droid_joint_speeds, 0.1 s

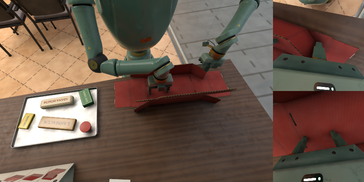R joints 42 10 -63 93 80 -125 120, 394 -19 815, 1 0 -100, 21 98 0, 81. L joints 57 64 -85 115 84 -65 59, 376 247 829, 9 -27 -96, 21 95 -25, 0. Torso joints 357. Base. Camera 729 -217 1482, -49 12 -86, 31 95 -5

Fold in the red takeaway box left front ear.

[0.00, 0.00, 0.00, 0.00, 0.00, 0.00, 0.00, 0.27, 0.11, -0.27, 0.00, -0.19, 0.21, -0.22, 0.07, 1.00, 0.000, 0.000, 0.000, 0.00]
